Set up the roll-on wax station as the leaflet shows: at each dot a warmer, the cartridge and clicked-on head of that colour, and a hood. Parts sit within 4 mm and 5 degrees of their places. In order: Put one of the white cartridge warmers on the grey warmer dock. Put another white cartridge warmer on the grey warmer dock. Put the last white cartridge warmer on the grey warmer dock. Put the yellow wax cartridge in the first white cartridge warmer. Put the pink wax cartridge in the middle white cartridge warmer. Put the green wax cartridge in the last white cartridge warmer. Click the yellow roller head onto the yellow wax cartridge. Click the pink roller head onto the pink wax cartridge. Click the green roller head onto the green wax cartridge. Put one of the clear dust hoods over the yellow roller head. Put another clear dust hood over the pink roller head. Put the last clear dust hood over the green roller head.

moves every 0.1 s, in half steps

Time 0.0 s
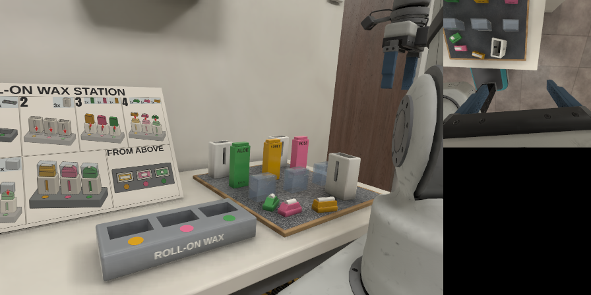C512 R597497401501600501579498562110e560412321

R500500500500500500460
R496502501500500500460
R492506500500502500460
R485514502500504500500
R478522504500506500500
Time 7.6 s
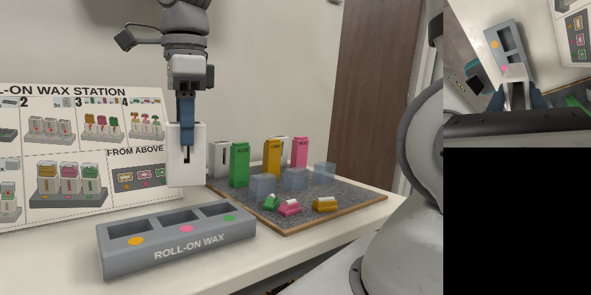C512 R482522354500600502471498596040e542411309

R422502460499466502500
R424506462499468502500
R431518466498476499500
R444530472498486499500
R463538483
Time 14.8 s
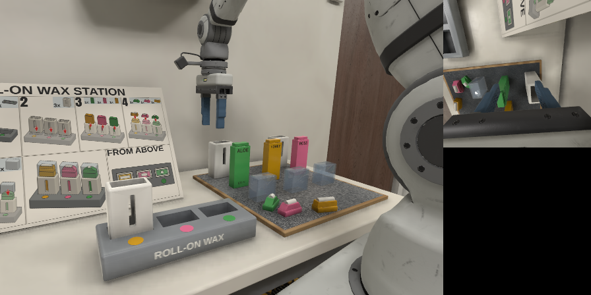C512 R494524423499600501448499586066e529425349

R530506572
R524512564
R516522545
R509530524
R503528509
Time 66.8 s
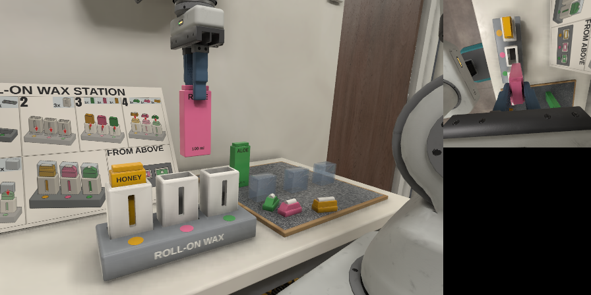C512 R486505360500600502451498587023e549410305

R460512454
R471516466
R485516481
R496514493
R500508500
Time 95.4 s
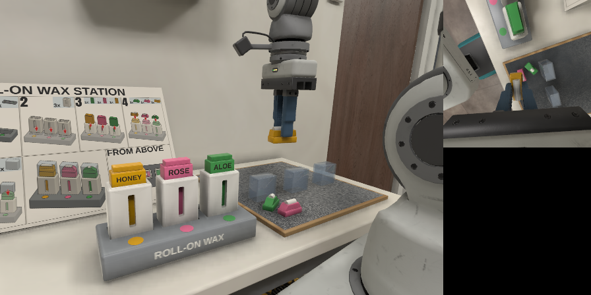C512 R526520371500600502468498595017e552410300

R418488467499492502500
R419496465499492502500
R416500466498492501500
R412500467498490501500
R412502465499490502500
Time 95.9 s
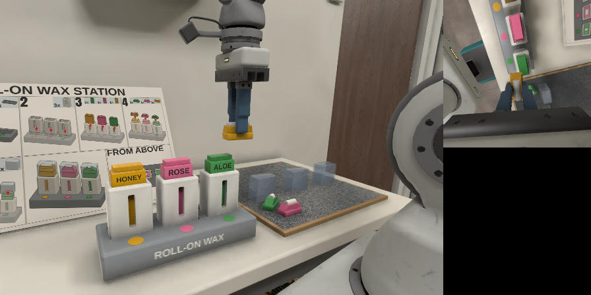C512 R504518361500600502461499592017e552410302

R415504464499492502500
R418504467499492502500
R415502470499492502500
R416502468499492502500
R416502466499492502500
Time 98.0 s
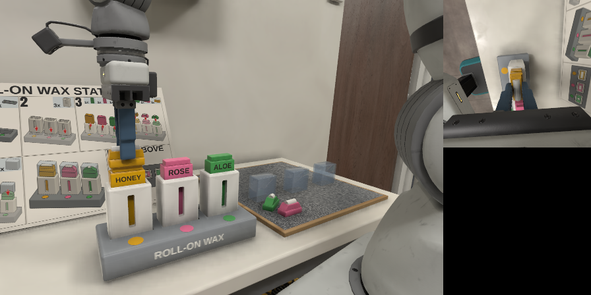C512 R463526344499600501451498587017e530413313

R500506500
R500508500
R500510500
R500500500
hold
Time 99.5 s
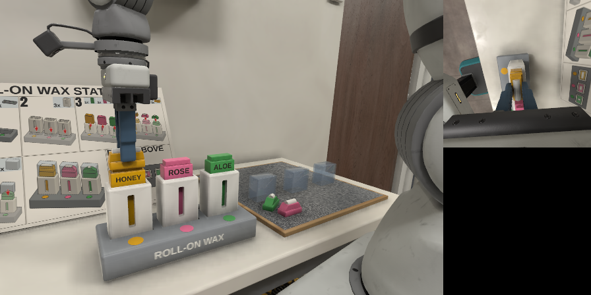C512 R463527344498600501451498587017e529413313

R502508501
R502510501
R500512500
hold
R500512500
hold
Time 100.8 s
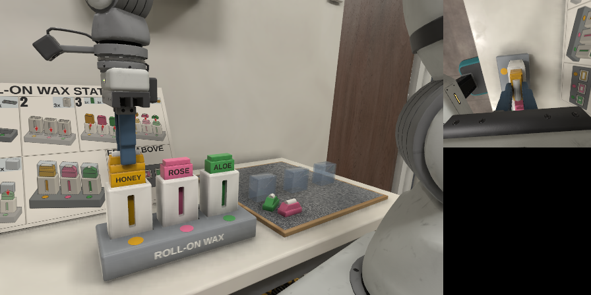C512 R463528344499600502451498587017e528413313

hold
R498500501500500500500
R500500500
hold
hold
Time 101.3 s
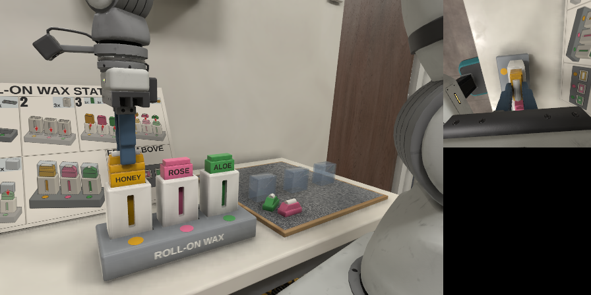C512 R463528344498600502451498587017e529413313

hold
hold
R502498501
R502496501
R500492500
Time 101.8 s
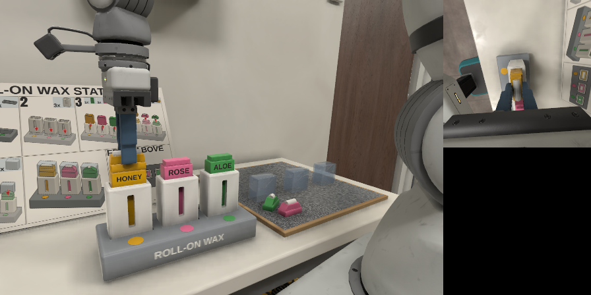C512 R464527344498600502451498587017e529413313

R500492500
hold
R500498500
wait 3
R500502500
R500506500
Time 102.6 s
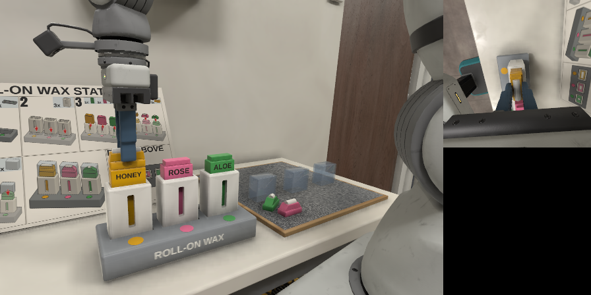C512 R464527344498600502451498587017e529413313

R500508500
R500506500
hold
R500502500
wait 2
R500502500500500500515
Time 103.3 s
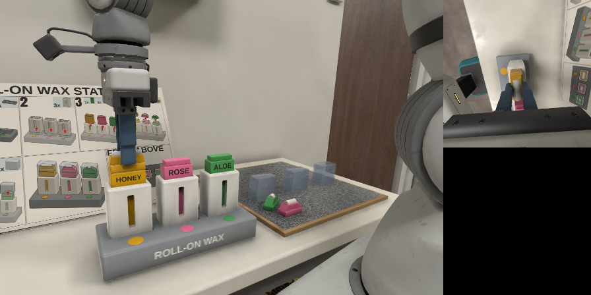C512 R464528344499600502451498587017e529413313

hold
hold
hold
hold
hold
R501494498
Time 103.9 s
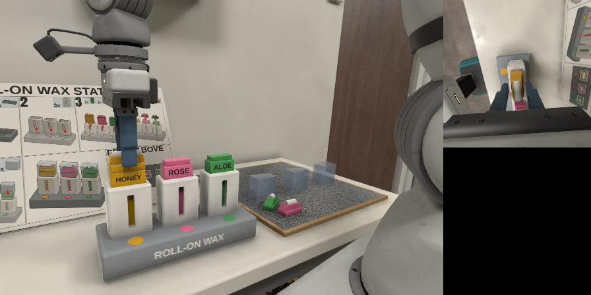C512 R464528344499600502451498587032e529413313

R502484499
R504468501
R509458505
R527458514
R546464527
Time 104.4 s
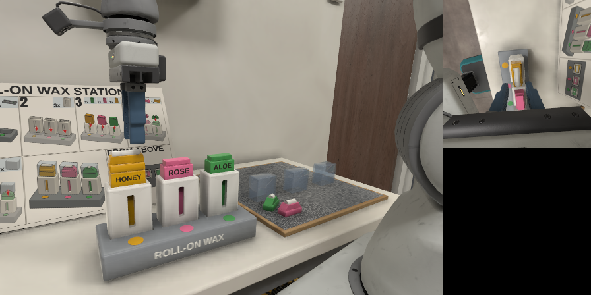C512 R468519346498600502451498587032e535412310

R564480536
R575494544498498499500
R578500547
R578502547501498498500
R578502547
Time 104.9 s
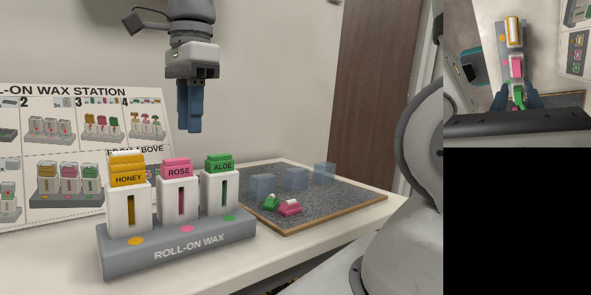C512 R488518358498600501450499587032e545410307

R578500547
R578498547
R577498542502498499500
R578500540
R580504541501498498500
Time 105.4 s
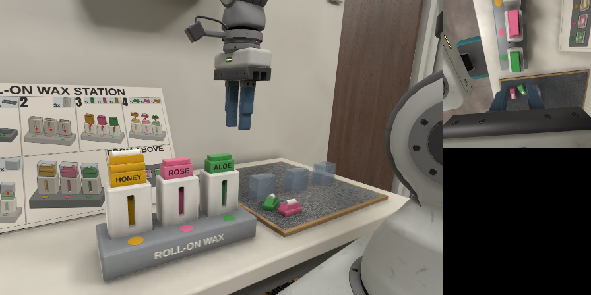C512 R506517369498600501449498586032e550410304

R580518541
R577534536
R572548526501498498500
R568558518
R564562515502498499500
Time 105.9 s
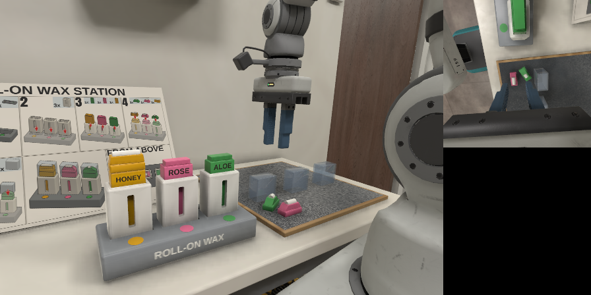C512 R528529377498600501448499585032e549410310

R563564513
R547568510
R531568507
R514562502501498498500
R504552499
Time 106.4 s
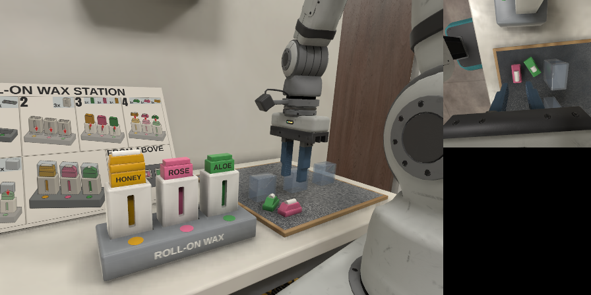C512 R537546379499600501447498585032e547413325

R499536498501500498500
R498522499
R500510500
hold
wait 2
R500502500
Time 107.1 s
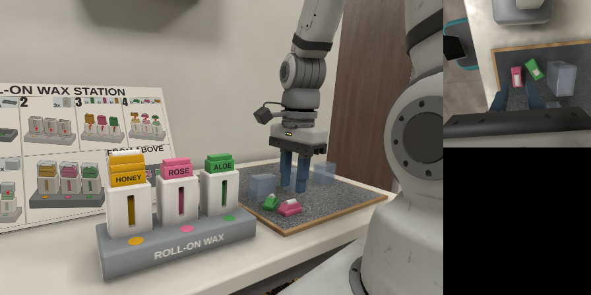C512 R537550379499600501447498585032e546414331

R500506500
R498508499
R498510499
R498510499
R501510498
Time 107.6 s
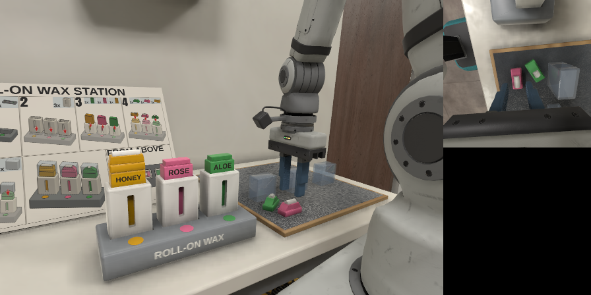C512 R537552379499600501447498585032e545415333

R501512498
R500512500
R500510500
R500510500
R500510500
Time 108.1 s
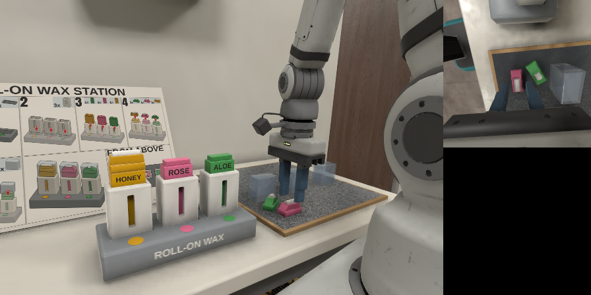C512 R537555378499600501447498585032e545416336

R500512500
R498512499
R498510499
R499510502
R500512500
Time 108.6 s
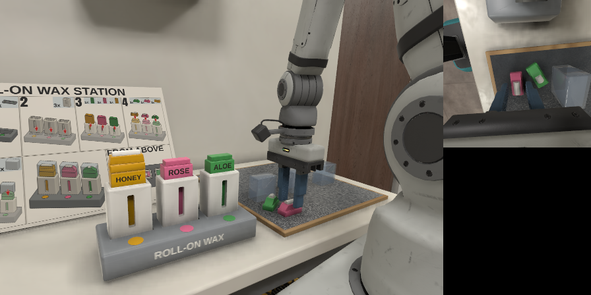C512 R536558379499600501447498585032e544418339

R500510500
R500508500
hold
hold
hold
R500498500500500500468
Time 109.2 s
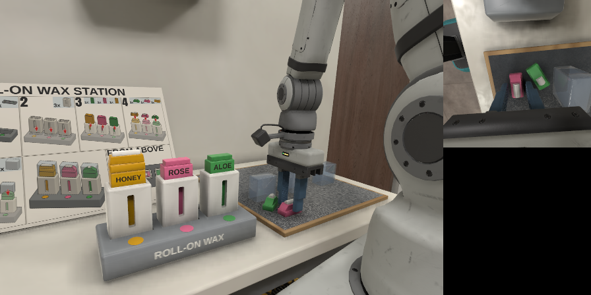C512 R536560379499600501447498585032e543418341

hold
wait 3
R500500500
hold
hold
R500494500
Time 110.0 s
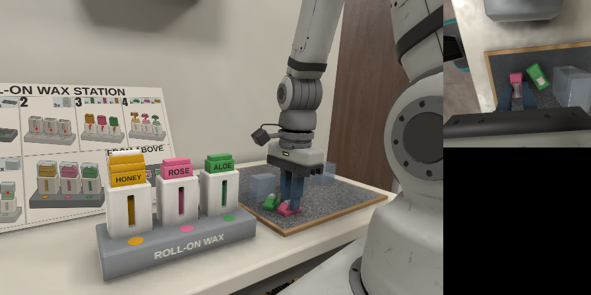C512 R536560379499600501447499585017e543418341

R500486500
R500472500
R498460499
R498446499
R496434499
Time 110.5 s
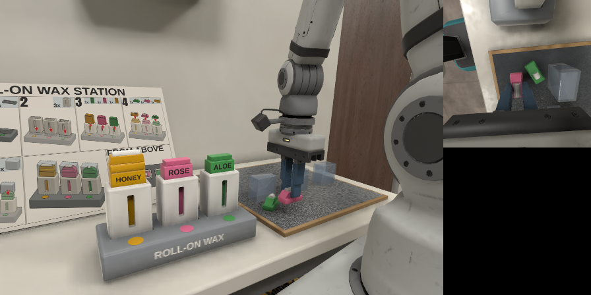C512 R536551379499600502447498585017e545415332

R490426497
R481424494
R471424491
R465424491500502500500
R457426491
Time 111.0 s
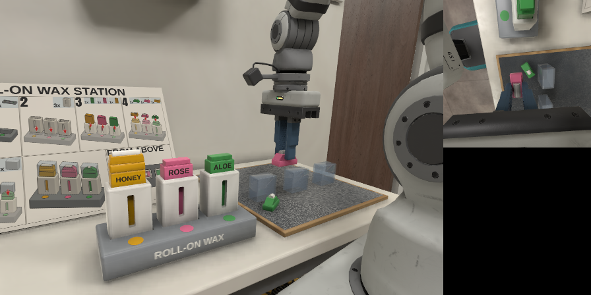C512 R530531377500600502448498585017e549411312

R450434487
R440450478498502501500
R429466472
R424484467499502502500
R424494462
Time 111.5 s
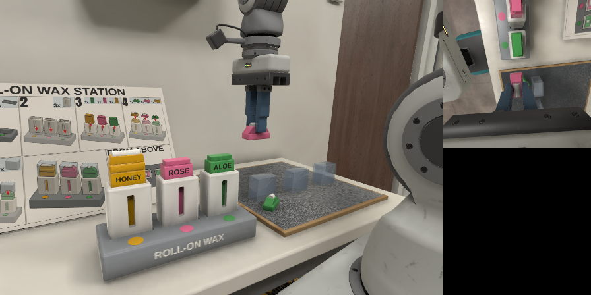C512 R513519371500600502449498586017e550410304

R424500460500502500500
R424502460
R422502462499502502500
R424502462
R427502465498502501500
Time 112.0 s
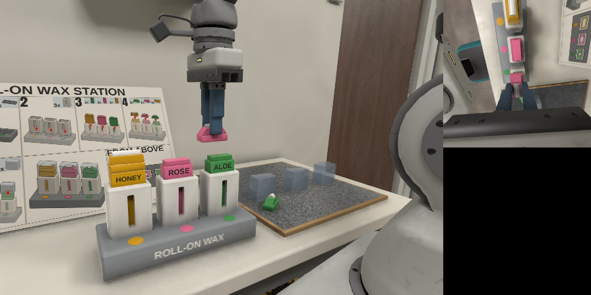C512 R495519361500600502451498587017e547410306

R434506469
R448516478499502502500
R465524483
R482524490
R492518498
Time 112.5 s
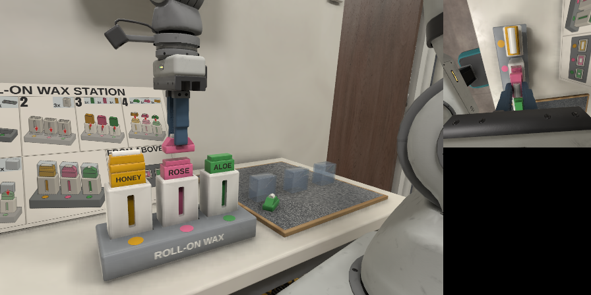C512 R481523354499600502452498588017e540411310

R500510500
hold
hold
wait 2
R498502499
R498506499500498500500
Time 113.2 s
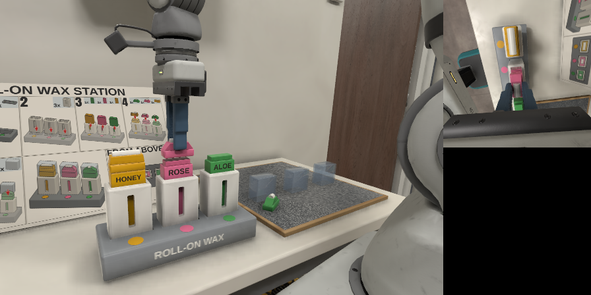C512 R481524354499600502452498588017e539411311

R499506502
R501506502
R502506501
R500506500
hold
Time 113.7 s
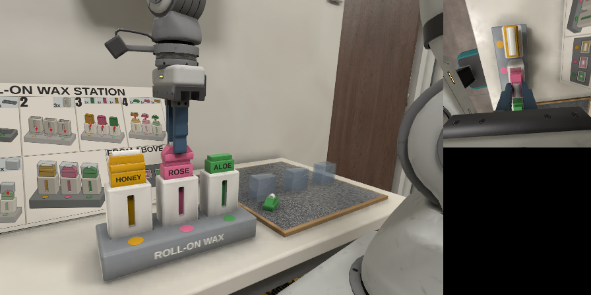C512 R481526355499600502451498587017e539411312

R498506499
R499508498
R501510498
R502512501
R502510501
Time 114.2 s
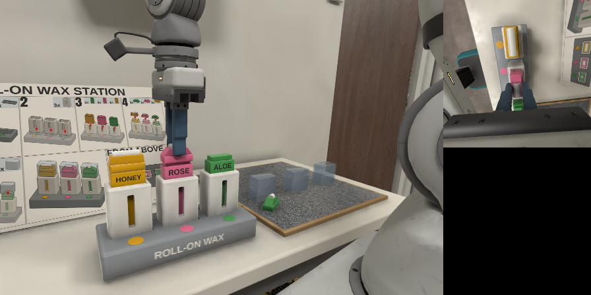C512 R481526355499600502451498587017e538411312

R500510500
R500512500
hold
R502512501
hold
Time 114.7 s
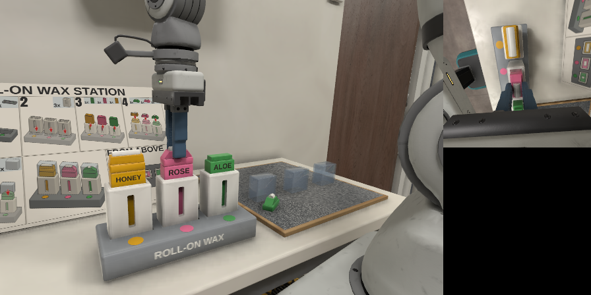C512 R481528354499600502451498587017e538412312

R501510502
R499512502
R502514501
R502516501
R502518501
hold
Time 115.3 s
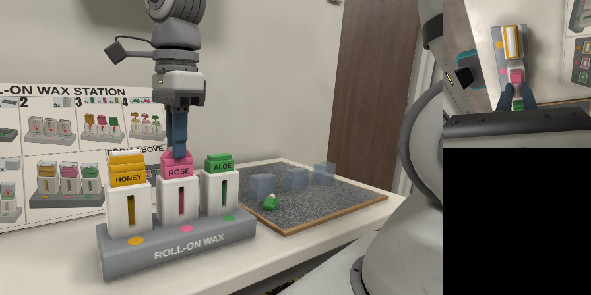C512 R481528355499600502451498587017e537411312

R501520502
R501522502
R499500502
hold
hold
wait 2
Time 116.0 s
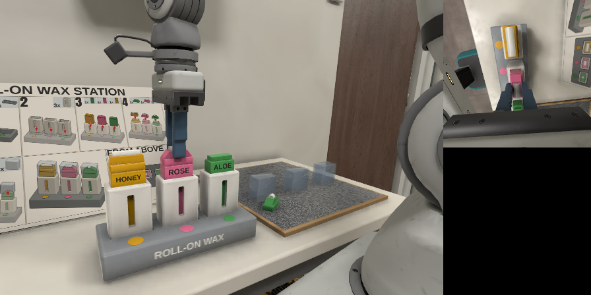C512 R480527355499600502451498587017e537412312

hold
R502498501
R502496501
R502494501
R500492500
hold
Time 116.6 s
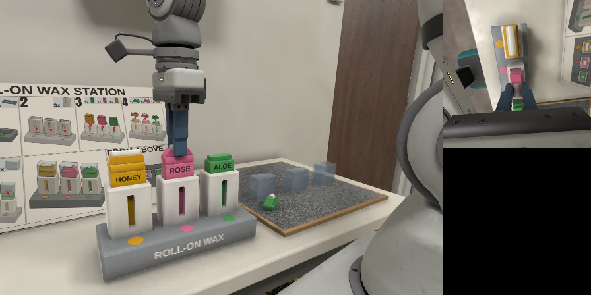C512 R481527355499600502451498587017e538411312

hold
hold
R500502500
R500504500
R500506500
R500506500
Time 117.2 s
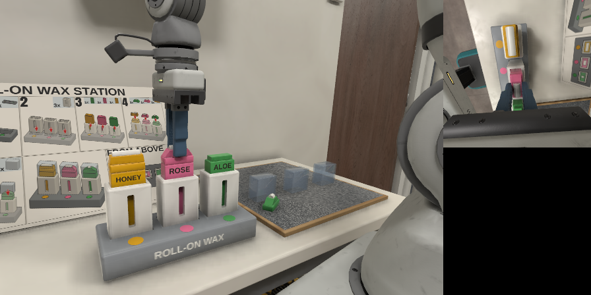C512 R481527355499600502451498587017e538411312

R500504500
hold
hold
R500502500500500500515
R500502500500500500509
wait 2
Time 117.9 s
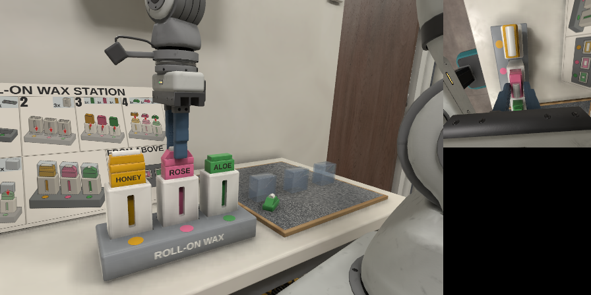C512 R481528355499600502451498587026e537412312

hold
hold
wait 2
R500492500
R500484500
R502472501
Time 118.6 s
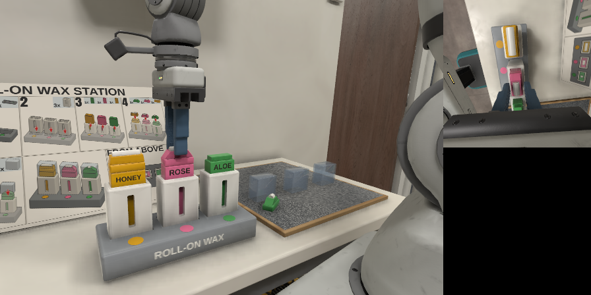C512 R481525355499600502451498587026e538411312

R505462504
R517456512500498500500
R533458523500496500500
R552472535500490500500
R564488543500482500500
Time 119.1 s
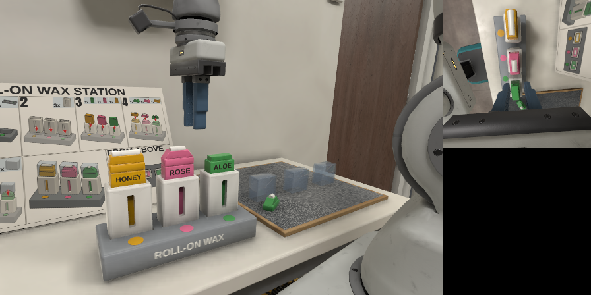C512 R489516361499600502446498584026e546410307

R570498546500478500500
R570500546501478498500
R570500546501478498500
R571502549501478498500
R571510547501480498500
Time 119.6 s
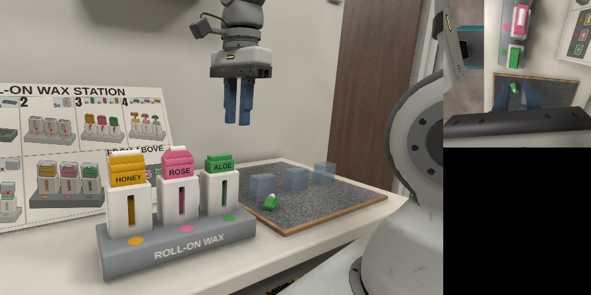C512 R508516374498600501430498572026e549410306

R568522544501480498500
R562540536501478498500
R555556527502478499500
R546566522502478499500
R540570519501478498500
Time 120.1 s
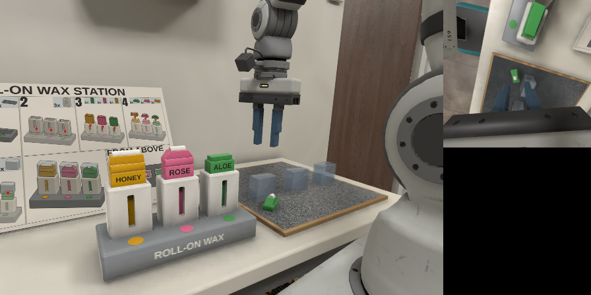C512 R523529382499600501417498556026e547411315

R529572515500482500500
R520570510500486500500
R511560505
R506548502
R502534501
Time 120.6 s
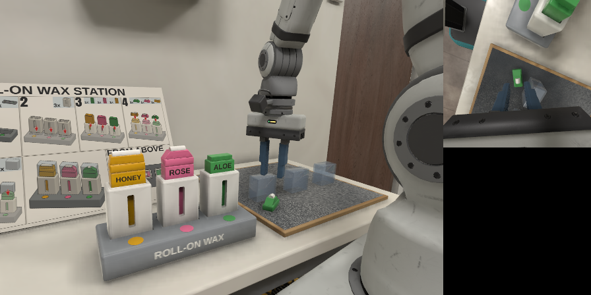C512 R527545384499600500413499549026e543414329

R500520500
R500510500
hold
R500500500500498500500
hold
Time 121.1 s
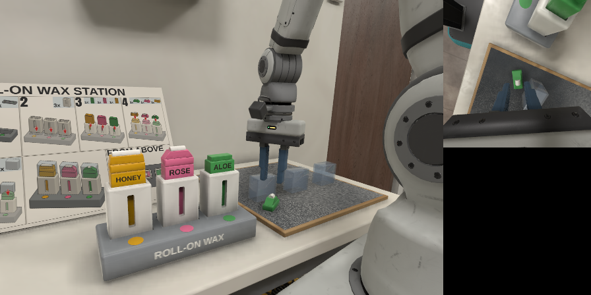C512 R527547384499600501413499549026e542415332

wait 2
R502502501
R502506501
R502510501
R500512500
R499512502
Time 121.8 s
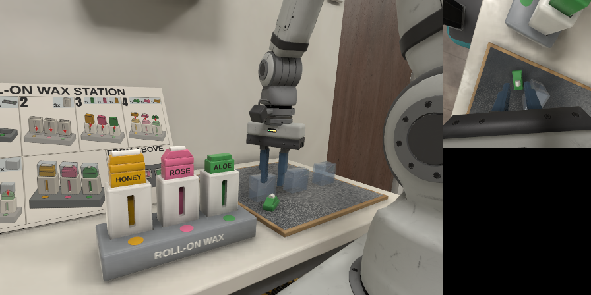C512 R527549384499600501413499549026e542416334

R501510502
R501510502
R502510501
R500512500
R501512502
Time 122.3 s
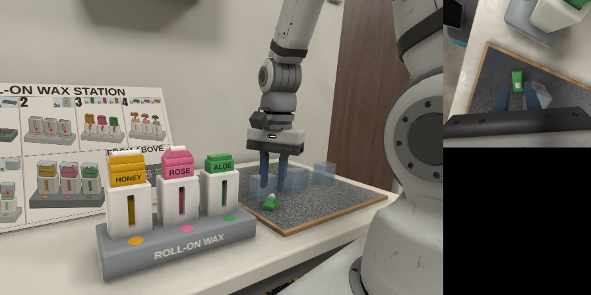C512 R528552385499600501413499549026e541417337

R501510502
R501510502
R500512500
R499512502
R501510502
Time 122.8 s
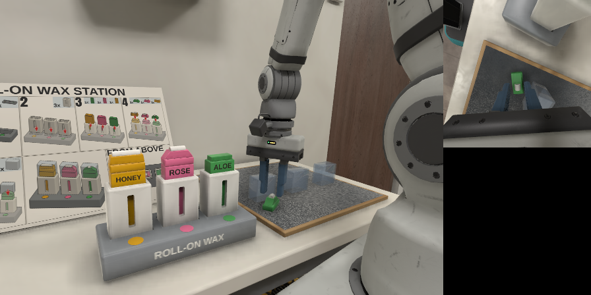C512 R528556385499600501413499549026e540418340

R501510502
R502510501
R500510500
R500510500
R499510502
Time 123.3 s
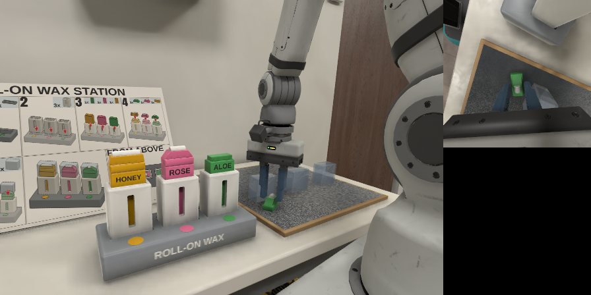C512 R528558385499600501413499549026e539420343

R501510502
R501508502
hold
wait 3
R500500500500500500474
hold
